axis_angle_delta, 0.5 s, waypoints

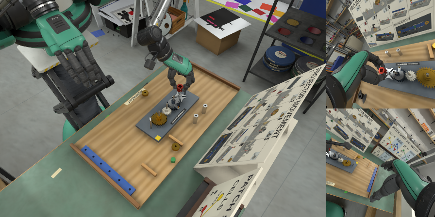R 418 -106 325, 0 0 -100, 100 0 0, 96, tips 15 -12 123, 21 106 124, 4 106 125, -13 107 122, -28 104 102. L 515 180 108, 3 2 -100, -81 -59 -3, 17, tips 15 -30 124, 24 -61 126, 7 -62 125, -10 -43 56, -22 -42 51. Base. Camera 875 -282 724, -43 44 -79, 71 70 1

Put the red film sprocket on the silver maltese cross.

right position: 0.0 0.0 0.0
left position: 0.1 0.1 -0.5; rotation: 0.03 0.08 1.00 0.5; gripper: 0.2; thumb: 0.2 -1.3 -0.4; index: -0.1 0.7 -0.2; middle: 0.0 0.5 -0.2; ring: 0.0 -0.1 -0.1; little: 0.1 0.0 0.1
base: 0.0 0.0 0.0
